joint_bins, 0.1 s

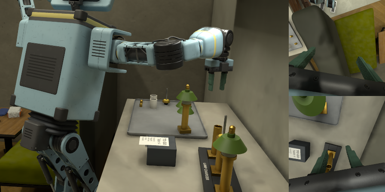R joints 97 113 -71 101 -84 99 -65, 228 -654 1082, 0 0 -100, 82 -58 0, 47. L joints 3 139 37 119 138 -79 47, 353 249 1213, 0 0 -100, 0 100 0, 110. Torso joints 472. Base. Camera -955 -1034 1382, 81 51 -28, 54 -84 4

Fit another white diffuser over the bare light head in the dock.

125 117 132 128 127 129 131 120 128 128 128 128 128 128 128 255 128 128 128 128
